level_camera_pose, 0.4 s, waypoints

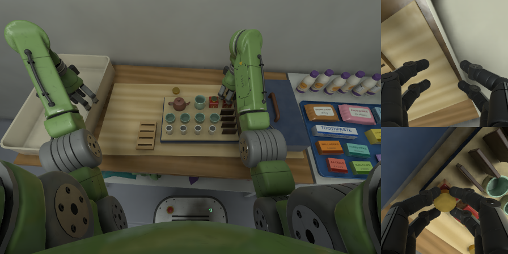R 165 592 457, 0 100 0, -71 0 -71, 12, tips 19 -13 147, 18 15 146, -18 16 147, -18 -14 146. L -397 530 390, 1 100 0, -86 1 51, 46, tips 18 30 146, 18 -31 147, -18 -31 147, -18 31 147. Base. Head 0 62. Camera 689, 0 88 47, 100 0 0
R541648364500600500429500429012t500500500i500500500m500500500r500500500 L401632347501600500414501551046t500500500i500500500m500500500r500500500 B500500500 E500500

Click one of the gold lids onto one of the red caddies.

R541650364501600496429498429000t499504498i501496498m501493497r501505498 L401632347501600500414501551045
